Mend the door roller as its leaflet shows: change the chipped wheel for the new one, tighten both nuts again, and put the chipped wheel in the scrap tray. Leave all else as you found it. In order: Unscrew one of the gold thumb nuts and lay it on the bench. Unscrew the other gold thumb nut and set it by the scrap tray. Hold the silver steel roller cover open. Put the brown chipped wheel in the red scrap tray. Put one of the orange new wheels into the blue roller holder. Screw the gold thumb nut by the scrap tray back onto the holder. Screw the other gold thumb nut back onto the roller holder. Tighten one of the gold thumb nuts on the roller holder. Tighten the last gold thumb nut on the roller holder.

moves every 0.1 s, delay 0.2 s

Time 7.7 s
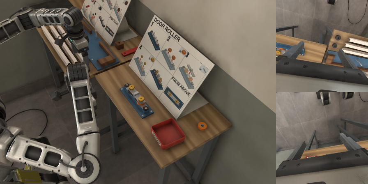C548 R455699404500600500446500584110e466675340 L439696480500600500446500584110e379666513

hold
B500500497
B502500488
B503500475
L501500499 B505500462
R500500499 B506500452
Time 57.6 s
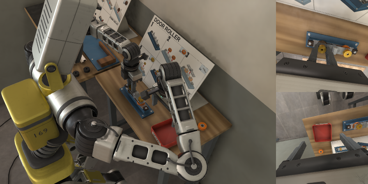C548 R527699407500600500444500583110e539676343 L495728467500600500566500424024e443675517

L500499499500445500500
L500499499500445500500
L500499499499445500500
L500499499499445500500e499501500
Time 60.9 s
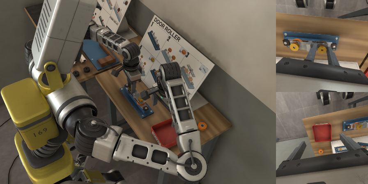C548 R527699406500600500444500583110e539676343 L495728467500600499480501598033e442680517

L500500500501554500500
L500500500500554500500
L500500500500555500500e499493502
L500500501500555500500
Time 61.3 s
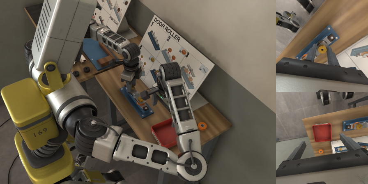C548 R527699406500600500444500583110e539676343 L495728467500600500558500581033e443679517

L500500500500555500500
L500500500500555500500
L500500500500555500500
L500500500500554499500
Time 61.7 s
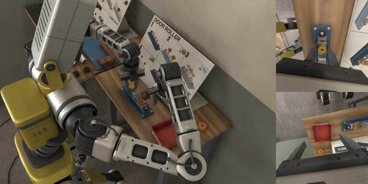C548 R527699407500600500444500583110e539676343 L495728467500600500598500522033e443677517

L500500500500554499500
L500499500501555500500e501493501
L500499500501553500500
L500500500500544500500
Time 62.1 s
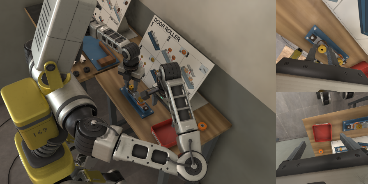C548 R527699406500600500444500583110e539676343 L495728467500600500582499443033e442676517

L500500500500533500500
L500500500500518500500
L500500500500506500500
hold
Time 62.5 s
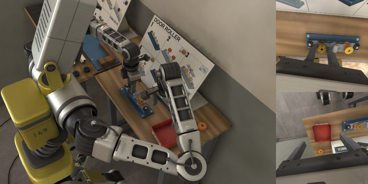C548 R527699406500600500444500583110e539676343 L495728467500600500536500407033e443674517

hold
L500500500500500500487
hold
hold
hold
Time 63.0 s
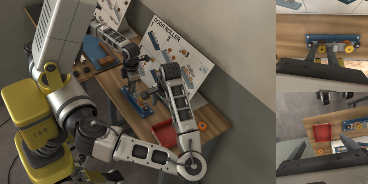C548 R527699407500600500444500583110e539676343 L495728467500600500534500406024e443674517

hold
L500498500500500500495
L500498500500493500500
L500498500500481500500
L500498500500467500500
L500498500500455500500e500499500
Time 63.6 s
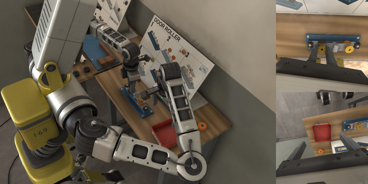C548 R527699407500600500444500583110e539676343 L495728467500600500541500409024e443674517

L500498500500448500500
L500498500500445500500
L500498500499445500500
L500498500499445500500
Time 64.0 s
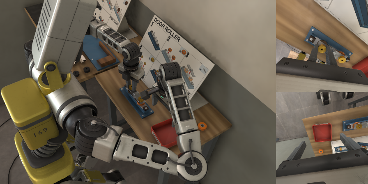C548 R527699407500600500444500583110e539676343 L495728467500600500585500447024e443674517

L500498501500445500500e500501500
L500498501500445500500
L500498501500445500500
L500498500500445500500
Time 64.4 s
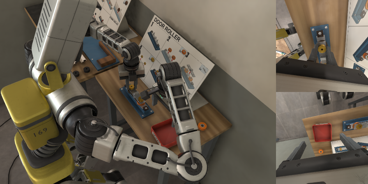C548 R527699406500600500444500583110e539676343 L495728467500600500593500537024e443677517

L500498500500445500500e500501500
L499498500500446500500
L499498500500446500500
L499498499499445500500
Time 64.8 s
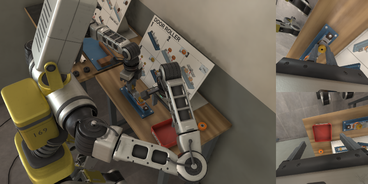C548 R527699407500600500444500583110e539676343 L495728467501600500535500594024e443678517

L499498499499445500500
L499498499499445500500e500502499
L499499499499445500500
L499499499499446500500
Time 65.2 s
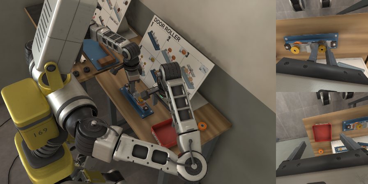C548 R527699407500600500444500583110e539676343 L495728467501600500455500589024e442680516

L499499499499451500500
L499499499499461500500
L499499499499475500500
L500499499499489500500
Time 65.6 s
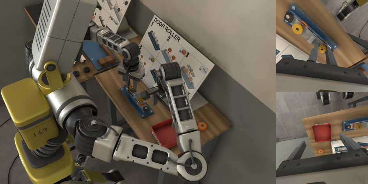C548 R527699407500600500444500583110e539676343 L495728468501600500408501540024e442682516

L500499499500497500500
hold
hold
L500500499499500500515
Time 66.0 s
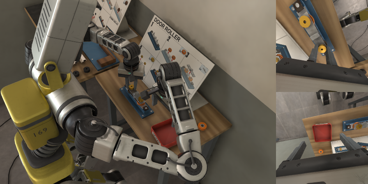C548 R527699407500600500444500583110e539676343 L495728468501600500402501517024e442683516

L500500499499502500509
L499501500500513500500
L499501501501526500500e500494502
L500500500501540500500
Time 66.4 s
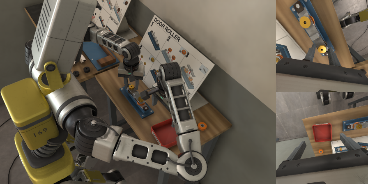C548 R527699406500600500444500583110e539676343 L495728467501600499402501521033e442683516

L500500500500550500500
L500500500500554500500
L500500500500554500500
L500500499500554500500
